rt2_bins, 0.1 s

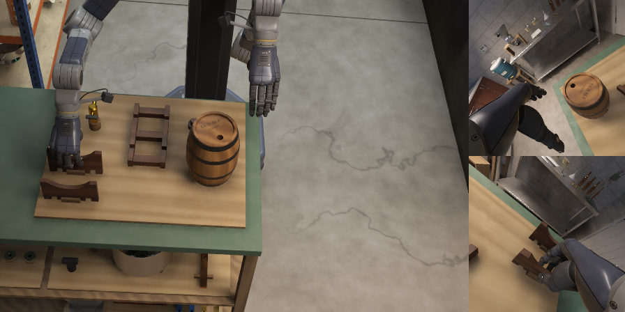R 604 -381 65, 0 0 -100, 100 -3 0, 6, tips 16 31 125, 29 52 126, 4 53 124, -12 52 122, -28 51 109. L 535 81 282, 0 0 -100, -100 0 0, 96, tips 15 12 123, 21 -106 124, 4 -106 125, -13 -107 122, -28 -104 102. Base. Camera 1653 -117 1543, -59 9 -80, 3 100 9

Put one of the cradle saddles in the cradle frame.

0 128 128 132 128 128 128 255 128 128 128 128 127 127 128 128 128 128 128 128 128 128 128 128 128 128 128 128 128 0 128 128 128 128 128 128 128 128 128 128 128 128 128 128 128 128 128 128
